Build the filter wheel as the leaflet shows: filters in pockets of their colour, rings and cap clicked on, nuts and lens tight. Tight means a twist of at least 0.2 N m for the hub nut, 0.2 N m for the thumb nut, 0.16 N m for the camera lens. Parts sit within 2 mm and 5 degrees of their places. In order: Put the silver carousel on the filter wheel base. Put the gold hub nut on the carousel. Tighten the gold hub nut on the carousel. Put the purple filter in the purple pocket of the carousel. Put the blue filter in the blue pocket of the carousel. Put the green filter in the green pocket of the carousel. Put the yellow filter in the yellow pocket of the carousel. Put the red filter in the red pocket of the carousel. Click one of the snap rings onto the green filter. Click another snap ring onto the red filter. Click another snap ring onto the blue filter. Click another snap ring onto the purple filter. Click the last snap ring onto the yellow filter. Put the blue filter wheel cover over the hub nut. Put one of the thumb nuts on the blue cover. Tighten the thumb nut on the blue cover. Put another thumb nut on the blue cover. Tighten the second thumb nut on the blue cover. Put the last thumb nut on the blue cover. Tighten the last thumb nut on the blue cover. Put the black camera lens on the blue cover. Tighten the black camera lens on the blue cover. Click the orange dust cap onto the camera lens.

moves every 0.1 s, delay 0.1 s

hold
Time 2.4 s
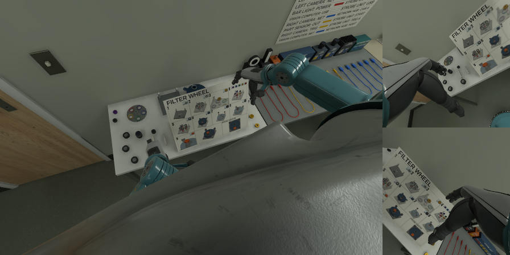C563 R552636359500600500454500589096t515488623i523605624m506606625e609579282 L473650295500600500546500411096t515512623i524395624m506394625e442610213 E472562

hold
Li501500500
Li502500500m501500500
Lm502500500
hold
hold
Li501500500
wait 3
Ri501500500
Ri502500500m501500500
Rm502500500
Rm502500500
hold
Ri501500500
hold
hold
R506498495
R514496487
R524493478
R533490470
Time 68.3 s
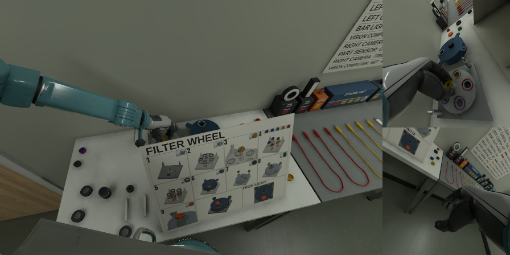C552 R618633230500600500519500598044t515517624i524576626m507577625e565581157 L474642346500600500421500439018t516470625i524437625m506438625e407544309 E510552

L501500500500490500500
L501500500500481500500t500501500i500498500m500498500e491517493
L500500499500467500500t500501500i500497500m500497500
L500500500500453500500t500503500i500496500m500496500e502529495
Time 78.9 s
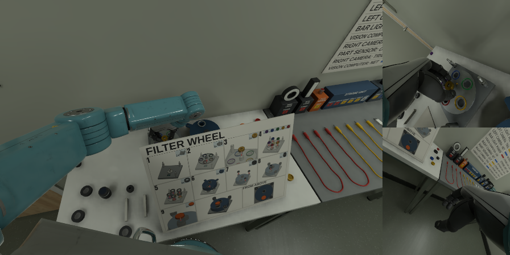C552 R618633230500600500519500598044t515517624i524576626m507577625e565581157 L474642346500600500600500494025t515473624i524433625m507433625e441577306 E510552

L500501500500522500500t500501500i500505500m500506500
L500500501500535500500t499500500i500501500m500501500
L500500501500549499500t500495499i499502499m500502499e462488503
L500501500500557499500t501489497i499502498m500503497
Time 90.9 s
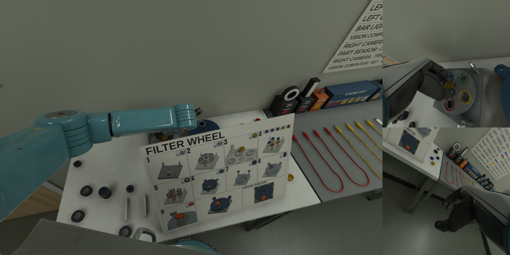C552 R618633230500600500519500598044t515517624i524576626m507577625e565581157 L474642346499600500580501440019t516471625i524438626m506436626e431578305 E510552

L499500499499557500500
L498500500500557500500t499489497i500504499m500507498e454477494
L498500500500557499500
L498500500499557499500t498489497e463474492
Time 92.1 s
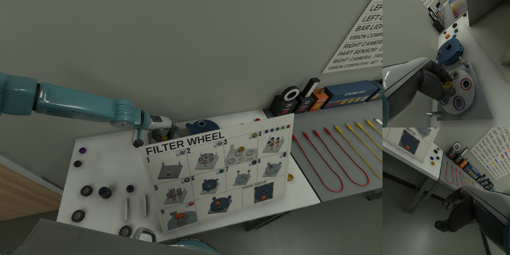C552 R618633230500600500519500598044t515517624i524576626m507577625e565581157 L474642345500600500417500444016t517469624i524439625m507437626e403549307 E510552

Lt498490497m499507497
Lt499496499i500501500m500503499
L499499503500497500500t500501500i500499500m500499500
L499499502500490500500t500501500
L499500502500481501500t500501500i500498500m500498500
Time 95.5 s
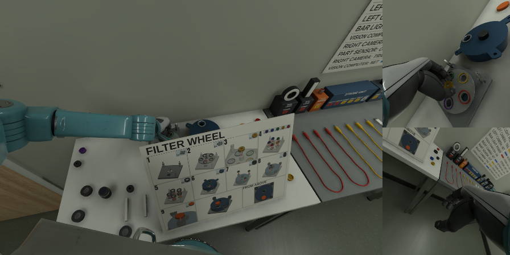C552 R618633230500600500519500598044t515517624i524576626m507577625e565581157 L474642346499600500473500404017t517469624i524437625m506436625e403565302 E510552

L499500501499540499500e499471509
L500500501499535499500
L500500502500524499500
L500499503
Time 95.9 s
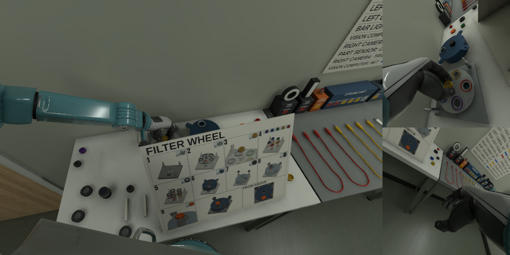C552 R618633230500600500519500598044t515517624i524576626m507577625e565581157 L474642345499600499421499438017t516469624i524437625m506436625e402552305 E510552

hold
hold
L500499502500498500500t499494498i499503499m500503499
L501499501500495500500t500499500i500501500m500501500
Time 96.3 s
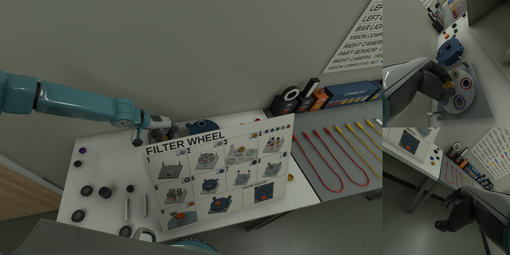C552 R618633230500600500519500598044t515517624i524576626m507577625e565581157 L474642346500600499416500445017t516469624i524437625m506436625e404549307 E510552

L501500501500488500500t500501500i500499500m500499500
L500500501500479501500t500501500i500498500m500498500
L500500500500465501500t500501500i500497500m500497500e494530487
L500500501501452500500t500501500i500497500m500497500
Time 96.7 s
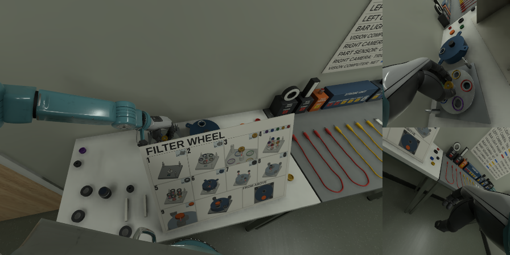C552 R618633230500600500519500598044t515517624i524576626m507577625e565581157 L474642345499600499427499432021t516471624i524436625m506435625e401555304 E510552

L500500502502444500500e516531498
L500500501502441500500
L501499500501441500500
L501500500500442501500e545523509
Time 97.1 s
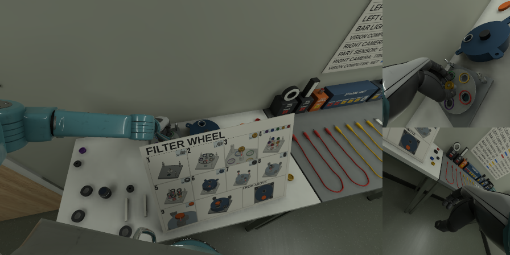C552 R618633230500600500519500598044t515517624i524576626m507577625e565581157 L474642346500600500495500400025t516473624i524433625m506432625e406568302 E510552

L501500500500442501500t501500499
L501500500501442501500
L501500499500441501500e551515502
L501500499499444501500
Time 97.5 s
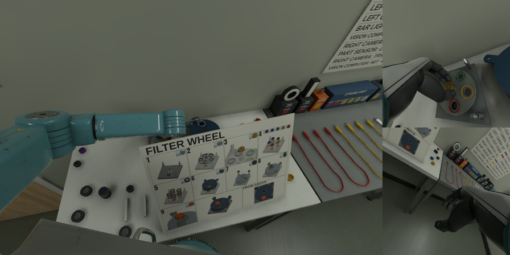C552 R618633230500600500519500598044t515517624i524576626m507577625e565581157 L474642346501600500572500431026t516474624i524433625m506432625e425578304 E510552

L502500499499464501500
L501501498500486501500
Lt499501501i500499500
hold
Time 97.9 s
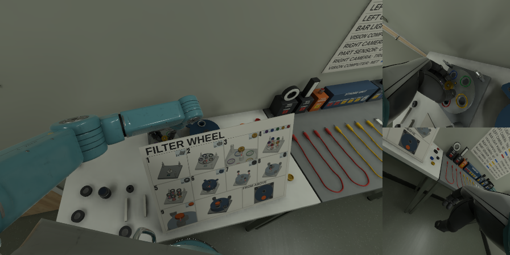C552 R618633230500600500519500598044t515517624i524576626m507577625e565581156 L474642346500600500598500479025t517473623i524433625m506432625e438581304 E510552

Li500501500m501502500
L500500500500504500500t499495500i500507500m501504500
L500500500500509500500t499491500i500509500m500504500
L499500500500516500500t499496500i500504500m500505500
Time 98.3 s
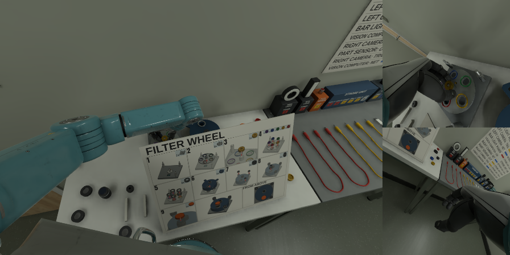C552 R618633230500600500519500598044t515517624i524576626m507577625e565581157 L474642346500600500597500477024t516474624i524434625m507434625e438581304 E510552

L500500500500524500500t500501500i500499500m500505500
L499500501500537500500t500497499i499502499m500501499e470491502
L500500501499549500500t501492498i499505499m500501499
L500500500499555500500t501487496i499507498m500502498
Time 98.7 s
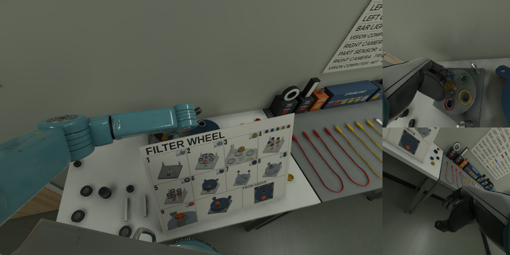C552 R618633230500600500519500598044t515517624i524576626m507577625e565581157 L474642346500600500583500444020t515472625i524437625m507438625e429579304 E510552

L499501499500556500500t500487496m500504498e453479496
L498501500500556499500
L498500500499556500500i499505499m500505499
L498500501499556500500t498489497e465474493
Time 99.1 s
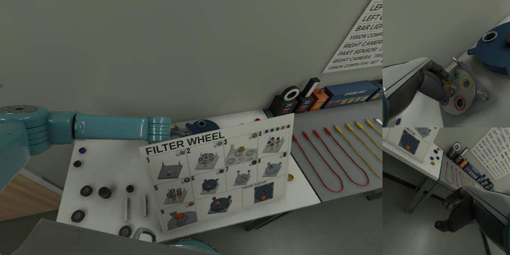C552 R618633230500600500519500598044t515517624i524576626m507577625e565581157 L474642346500600500515500401017t517470624i524439625m507437625e411571303 E510552

L498501501499556499500
L498500501499548499500
L498500501500539499500e498472508
L499501500499534499500
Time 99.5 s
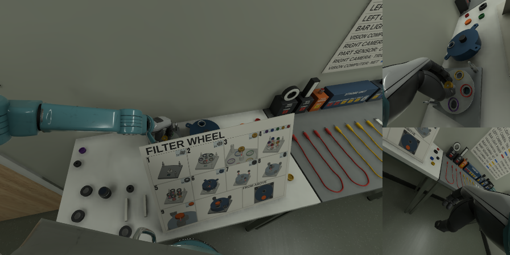C552 R618633230500600500519500598044t515517624i524576626m507577625e565581157 L474642345499600500440499420017t516469624i524439625m507436625e400560302 E510552

L498500502500525500500
L498500504500511500500
hold
hold
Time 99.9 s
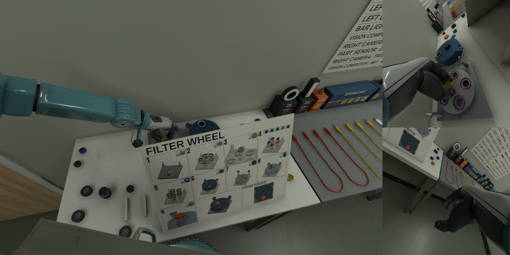C552 R618633230500600500519500598044t515517624i524576626m507577625e565581157 L474643345500600500415500447017t516469624i524439625m507436625e403550307 E510552

hold
L500500500500500500500
hold
hold
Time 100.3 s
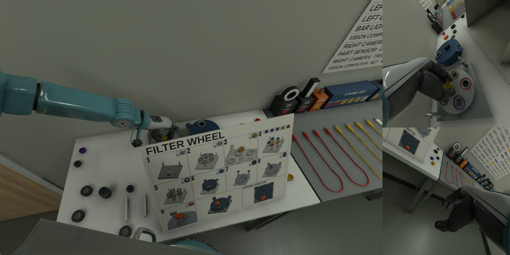C552 R618633230500600500519500598044t515517624i524576626m507577625e565581157 L474643345500600500415500447017t516469624i524439625m507436626e404549307 E510552

Lm499506497
L499500501500499500500t499494498i499503499m500504498
L499500502500497500500t500499500i500501500m500501500
L499500503500493501500t500501500i500499500m500499500
L500500502500486501500t500501500i500498500m500498500
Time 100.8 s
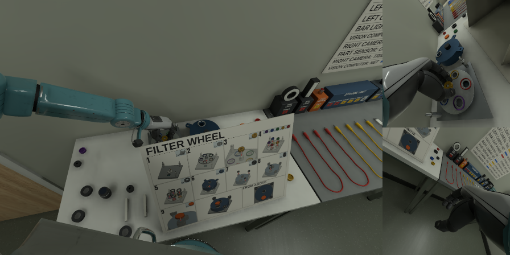C552 R618633230500600500519500598044t515517624i524576626m507577625e565581157 L474643345500600500417500444018t516471624i524439626m507436625e403550306 E510552

L500500501500475501500t500502500i500498500m500497500
L499500500500461500500t500502500i500498500m500497500
L500500501501451500500t500503500i500497500m500497500e505532491
L500499501502445500500t500501500
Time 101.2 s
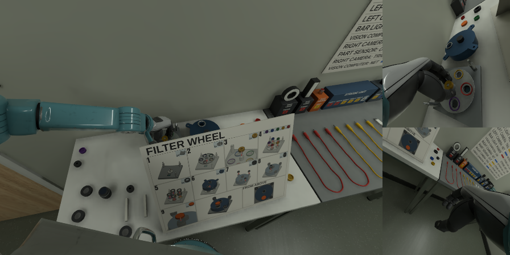C552 R618633230500600500519500598044t515517624i524576626m507577625e565581157 L474643346499600499449498414024t516473624i525435626m507433625e400561301 E510552

L502499501501442500500i499498499e531526506
L502500500501442500500i500497500
L502500500501442501500t499501500i500498500
L501501499500442501500e550521506
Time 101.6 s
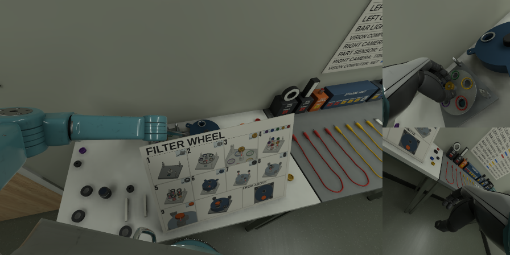C552 R618633230500600500519500598044t515517624i524576626m507577625e565581157 L474642346501600500530500405028t516474624i524432625m507431625e411572302 E510552

L501500499500442501500
L502500499500442501500
L502501498500447501500e547509501
L502501498499468501500
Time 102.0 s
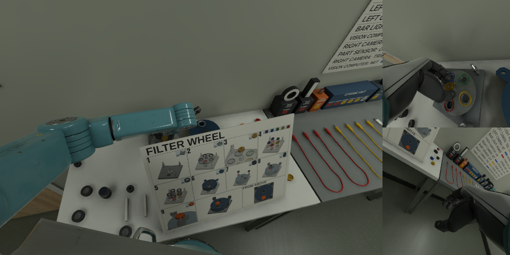C552 R618633230500600500519500598044t515517624i524576626m507577625e565581157 L474642346500600500592500461029t515475624i524432626m507431625e431581303 E510552

hold
L500500499500499500500
hold
hold
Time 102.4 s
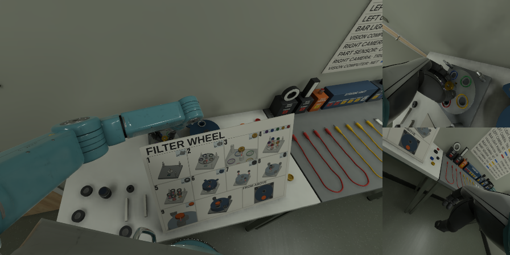C552 R618633230500600500519500598044t515517624i524576626m507577625e565581157 L474642346500600500598500478029t515475624i524432626m507431625e439581303 E510552

L500500500500504500500t500497500i500504500m500504500
L500500500500509500500t500491500i500506500m500509500
L500500500500516500500t500490500m500505500
L500500501500525500500t500499500i500506500m500505500
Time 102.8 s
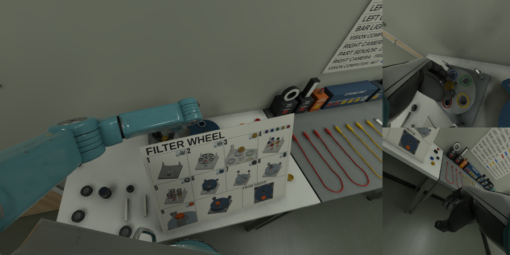C552 R618633230500600500519500598044t515517624i524576626m507577625e565581157 L474642346500600500595500470020t515471624i524436626m507436626e437581303 E510552

L500501501500539500500t500499499i499502499m500502499
L500501501500550500500t500494498i499503499m499505498e458486500
L499501499499555500500t501488496i499503498m499506497
L499500500499556500500t501487497i499504499
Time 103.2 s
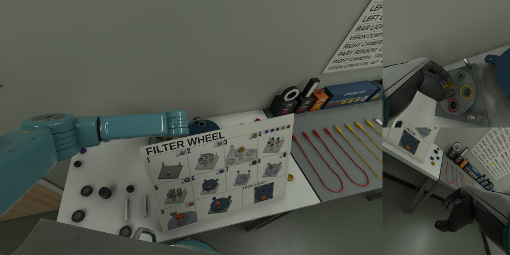C552 R618633230500600500519500598044t515517624i524576626m507577625e565581157 L474643346499600500560501420019t516471624i524438625m506437625e425578303 E510552

L499500500499556499500e454477494
L499499500500556499500t499488497i499505499
L499500500499557499500
L499500501499555499500t498489497e477471499
